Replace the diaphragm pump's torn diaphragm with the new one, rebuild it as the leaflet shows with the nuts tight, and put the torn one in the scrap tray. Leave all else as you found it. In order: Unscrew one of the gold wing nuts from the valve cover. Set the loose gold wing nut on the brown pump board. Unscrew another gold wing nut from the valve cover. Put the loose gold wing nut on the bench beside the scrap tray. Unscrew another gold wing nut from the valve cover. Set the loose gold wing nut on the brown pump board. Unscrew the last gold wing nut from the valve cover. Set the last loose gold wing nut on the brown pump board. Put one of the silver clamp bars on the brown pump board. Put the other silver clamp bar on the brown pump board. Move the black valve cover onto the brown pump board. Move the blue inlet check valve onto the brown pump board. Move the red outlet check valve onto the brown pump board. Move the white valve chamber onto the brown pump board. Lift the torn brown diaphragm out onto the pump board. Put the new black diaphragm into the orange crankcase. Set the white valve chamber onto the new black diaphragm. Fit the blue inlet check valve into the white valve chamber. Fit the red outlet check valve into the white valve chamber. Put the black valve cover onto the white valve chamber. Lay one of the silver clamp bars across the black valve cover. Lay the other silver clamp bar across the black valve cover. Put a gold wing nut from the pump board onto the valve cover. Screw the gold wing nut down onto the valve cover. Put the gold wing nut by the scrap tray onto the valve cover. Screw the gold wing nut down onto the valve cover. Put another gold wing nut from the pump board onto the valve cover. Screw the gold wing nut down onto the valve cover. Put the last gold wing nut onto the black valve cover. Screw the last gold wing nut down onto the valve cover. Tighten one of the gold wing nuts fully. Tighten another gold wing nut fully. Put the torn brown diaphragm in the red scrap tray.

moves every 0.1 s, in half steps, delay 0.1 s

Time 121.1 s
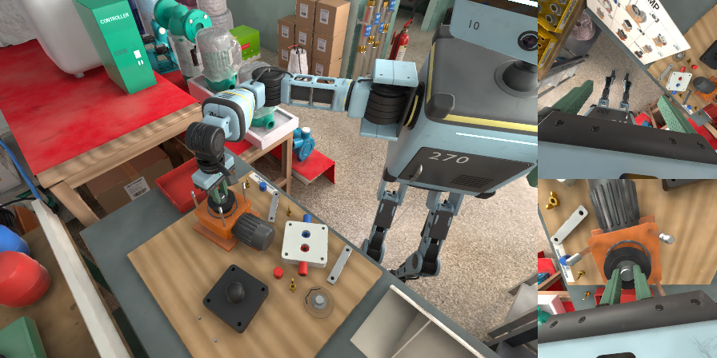C548 R460660376500600501444500417021e497609444 L604576310500600501404500529110e672557321

hold
hold
R498512499
R499526498
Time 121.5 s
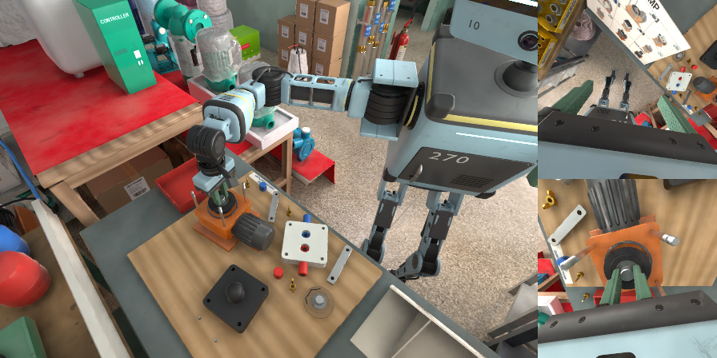C548 R460661376499600500443500418021e497609444 L604576310500600501404500529110e672557321

R501528498
R500520500
hold
R500502500
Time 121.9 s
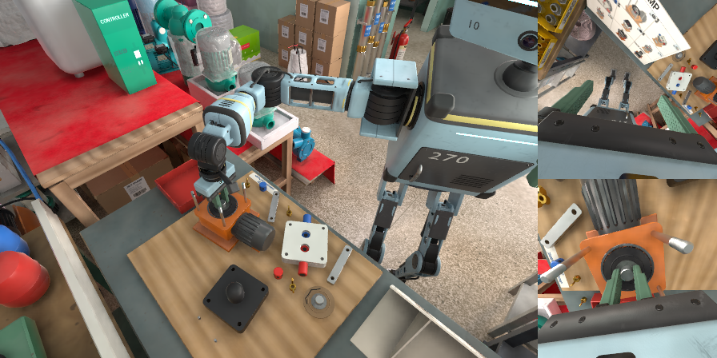C548 R460665376499600500444500417021e497609443 L604576310500600501404500529110e672557321

hold
hold
R500502500500500500517
hold
hold
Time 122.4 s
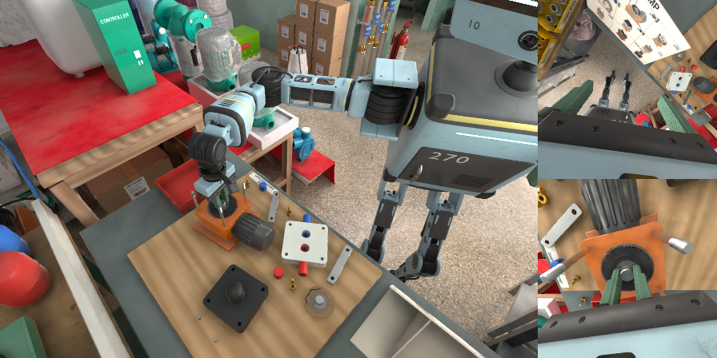C548 R460665376500600501444500417035e497609443 L604576310500600501404500529110e672557321

hold
hold
hold
R500466500500498500500
R502432501500494500500
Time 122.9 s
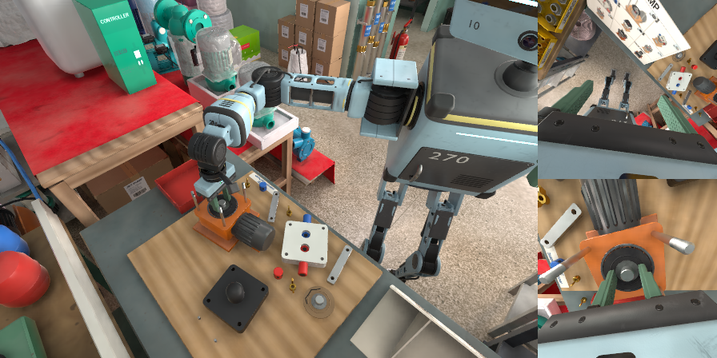C548 R460663376500600501444500417038e497609443 L604576310500600501404500529110e672557321

R509408496500490500497
R521404493500488500500
R539418486500488500500
R557440480502488501500
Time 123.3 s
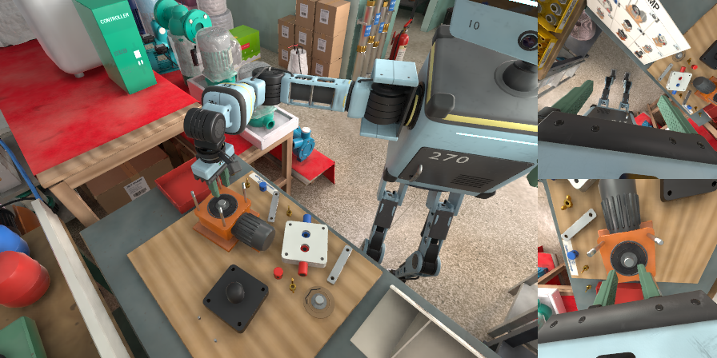C548 R464644374500600500451500413035e496608442 L604576310500600501404500529110e672557321

R576472473502488501500
R589502470500488500500
R591532471501488498500
R587548470501488498500
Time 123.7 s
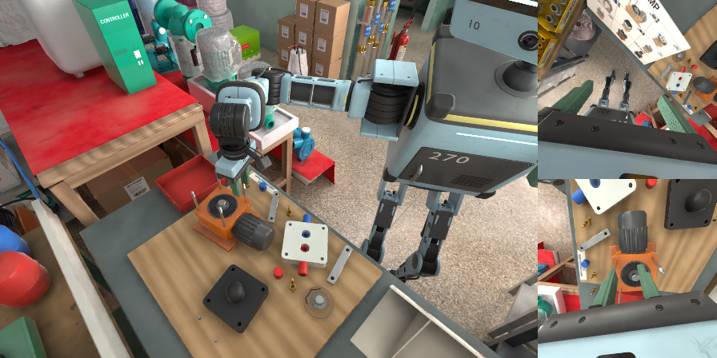C548 R482643368499600500459500409035e496608441 L604576310500600501404500529110e672557321

R585560469501486498500
R580564472499486498500
R576568473499488498500
R573570474501488498500
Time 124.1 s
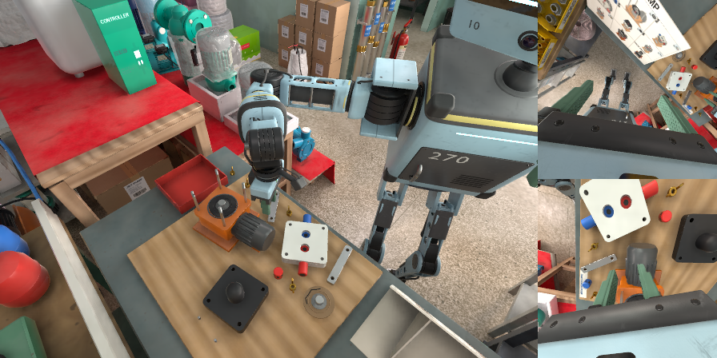C548 R499656361499600500468500405035e495608438 L604576310500600501404500529110e672557321

R571572474500488500500
R569574475498488499500
R564572478499488498500
R557570480501488498500
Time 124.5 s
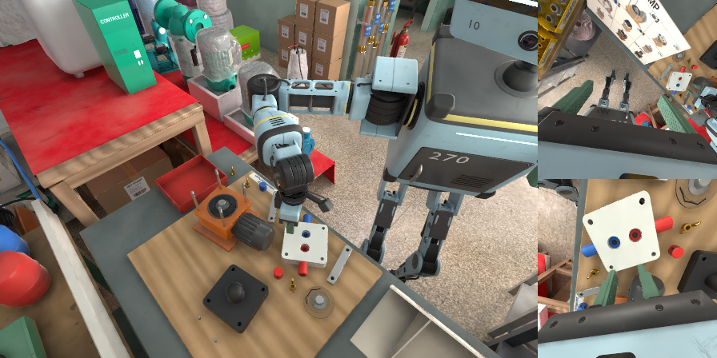C548 R513672356500600500476500403035e494611430 L604576310500600501404500529110e672557321

R543558485500486500500e493504463
R527540491498488499500e498500477
R512518495e501502490
R506508502500498500500
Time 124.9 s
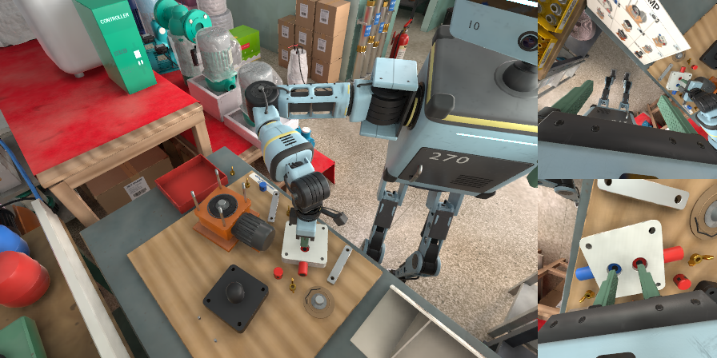C548 R520681353500600500484500401035e493612424 L604576310500600501404500529110e672557321

R500500500
hold
hold
R500500500
R500508500
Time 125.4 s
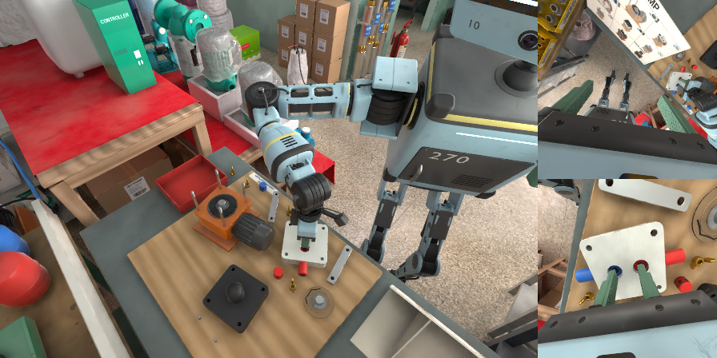C548 R520681353500600500484500401035e493612424 L604576310500600501404500529110e672557321

R502522499
R502524499
R501514498
hold
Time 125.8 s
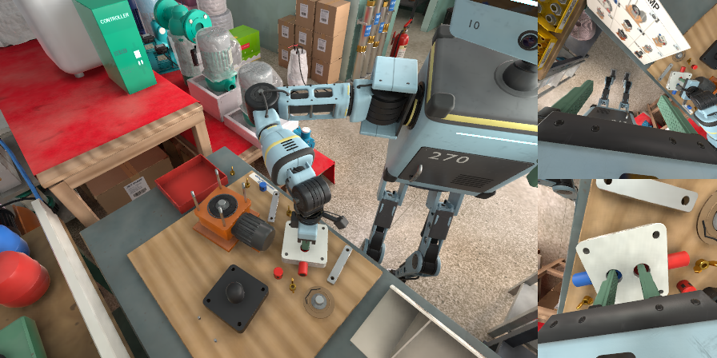C548 R521685353500600500484500401035e493613423 L604576310500600501404500529110e672557321

hold
R500500500500500500465
hold
hold
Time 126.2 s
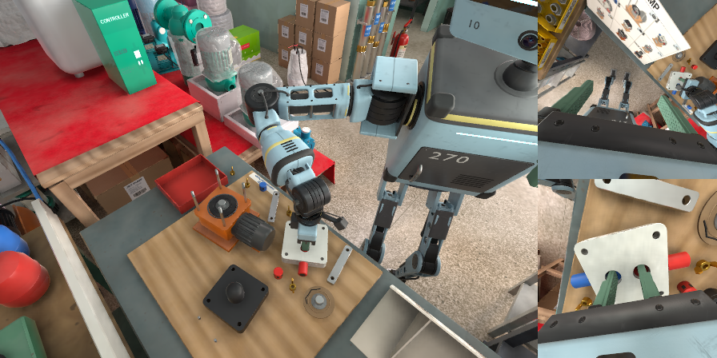C548 R520685353500600500484500401028e493613423 L604576310500600501404500529110e672557321

hold
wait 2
R500472500
R500442500
R501412498500504500500
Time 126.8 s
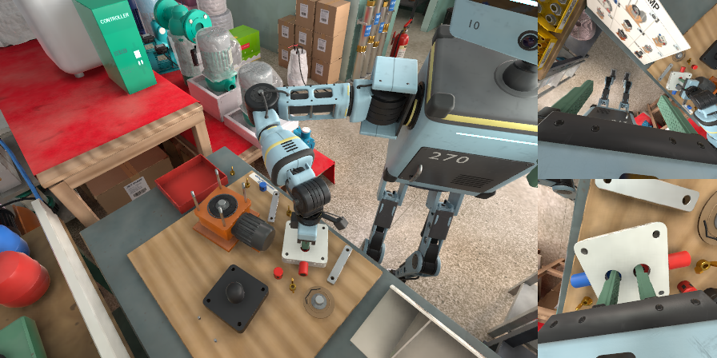C548 R520681353500600500484500401028e493612424 L604576310500600501404500529110e672557321

R499398498500508500500
R492390498500512500500
R484392500500514500500
R468398504500514500500
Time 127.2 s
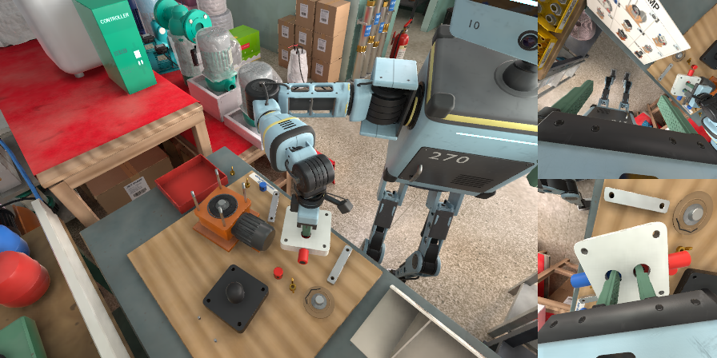C548 R519660353500600500478500403028e493608425 L604576310500600501404500529110e672557321

R452404510500516500500
R435418518500516500500
R423430525500514500500
R414448528502514501500
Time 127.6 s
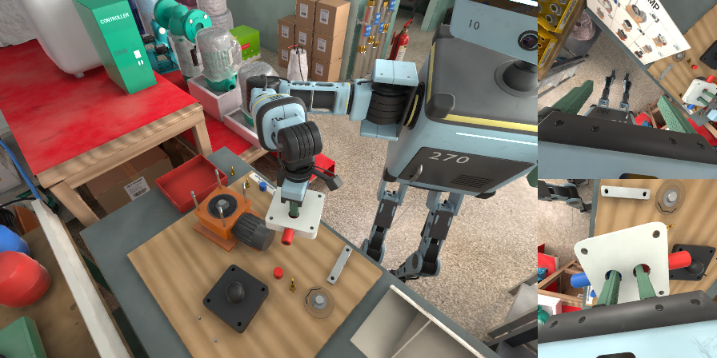C548 R508641356501600500467500406028e494606430 L604576310500600501404500529110e672557321

R406458533501514502500
R401470535499514502500
R398480539499514502500
R398490541499516502500
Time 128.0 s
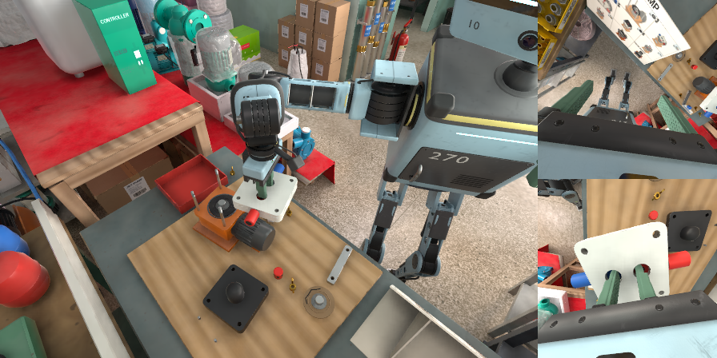C548 R488633363500600500457500410028e495606435 L604576310500600501404500529110e672557321

R400496541499516502500
R404506540500514500500
R413516537500514500500
R434522528499510502500
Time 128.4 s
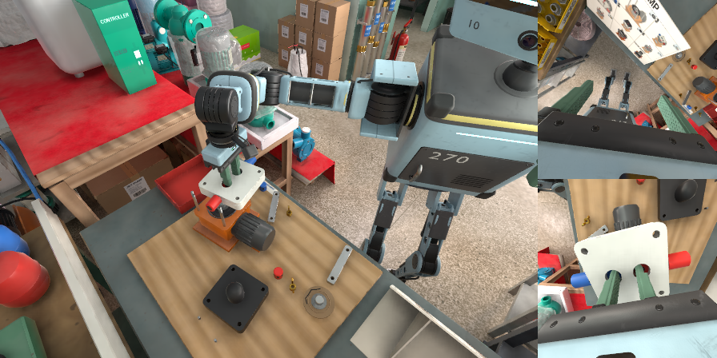C548 R467633372501600500448501415028e495607439 L604576310500600501404500529110e672557321

R458524518501506502500
R481516507501504502500
R496506501
hold
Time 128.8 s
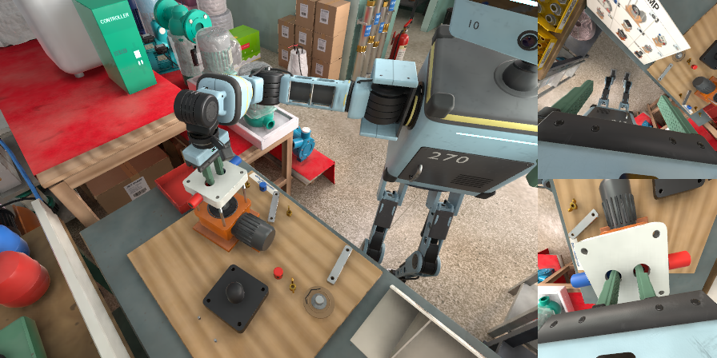C548 R460638376500600500444500417028e496607440 L604576310500600501404500529110e672557321

R500498500
hold
R500504500
R500510500
R500512500
